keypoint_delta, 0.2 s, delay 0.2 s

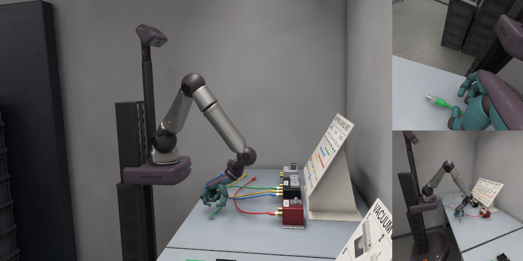R 44 481 1339, -13 95 -27, -91 -1 41, 9, tips 17 30 106, 18 65 108, 7 43 74, -10 40 66, -21 39 60. Base. Camera 510, -1 13 99, 100 5 0

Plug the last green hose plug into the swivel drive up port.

R491518481507499497498500500t499496500i499503500m500500499l500500500 B500500500
